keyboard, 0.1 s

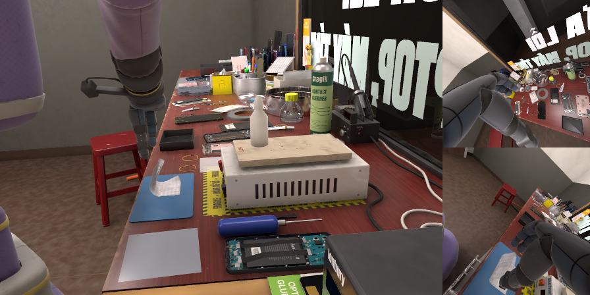R -156 213 641, -3 100 1, -6 -1 100, 50, tips 14 0 105, 26 65 107, 7 65 107. L -200 -321 937, 0 100 0, -66 0 -75, 83, tips 17 11 104, 26 -92 107, 7 -92 107. Camera 315, -2 34 94, 100 6 0

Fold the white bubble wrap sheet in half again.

R> d2 f9 q1 x14 thumb 0 5 0
